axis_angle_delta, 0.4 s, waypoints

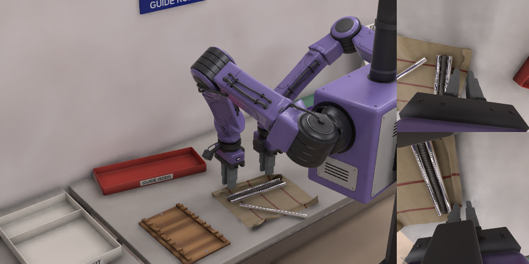R 436 -60 835, 1 0 -100, 97 -23 1, 17. L 469 81 834, 1 0 -100, 97 -24 1, 19. Base. Camera -582 1209 1815, 64 -61 -46, -70 -72 -2

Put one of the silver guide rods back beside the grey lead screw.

right position: -0.3 -1.8 2.0; rotation: -0.40 0.45 -0.80 0.4
left position: -2.5 0.3 2.5; rotation: 0.00 0.03 -1.00 7.3; gripper: 1.8
base: 0.0 0.0 0.0
